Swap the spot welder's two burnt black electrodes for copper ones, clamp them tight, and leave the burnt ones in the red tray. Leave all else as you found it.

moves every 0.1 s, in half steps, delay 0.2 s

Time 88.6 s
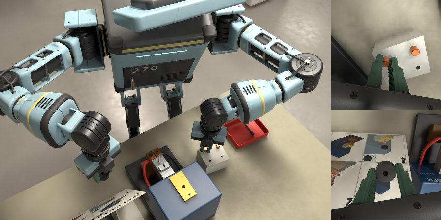C552 R457714358500600499567501574033e392671397 L537754404500600500597500477012e608683431

L498436499
L495424497
L475418493500506500500
L450418490501514498500e456452477
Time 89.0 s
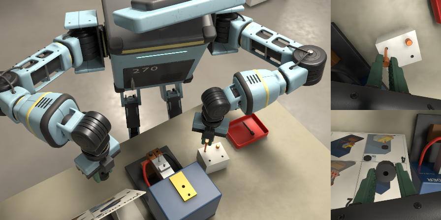C552 R457714358500600499567501574033e392671396 L536739404500600500597500477012e608674432

L428428484501518498500e437454464
L416438481500520500500e425462463
L412448481500522500500e420472463
L410446480499522502500e416472467
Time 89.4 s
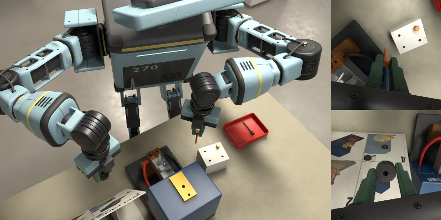C552 R457714358500600499567501574033e392670397 L524724401500600500594500467012e599666428

L406452478499522502500
L408462479500520500500
L424498484500516500500
L444526487499512502500
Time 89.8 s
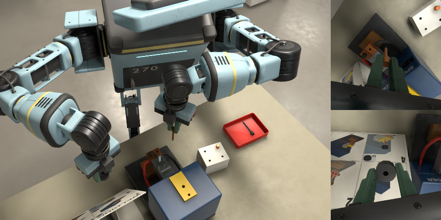C552 R457714358500600499567501574033e392671397 L502713396500600501587500450012e575660419

L470538493499508502500
L491536496
L498530499
L500526500
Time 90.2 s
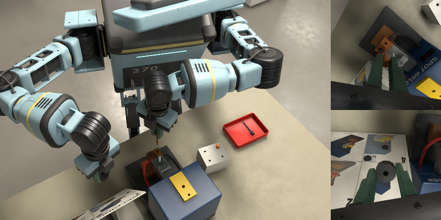C552 R457714358500600499567501574033e392671397 L494719394500600500584500445012e568664416

L500514500
hold
L502500501
hold
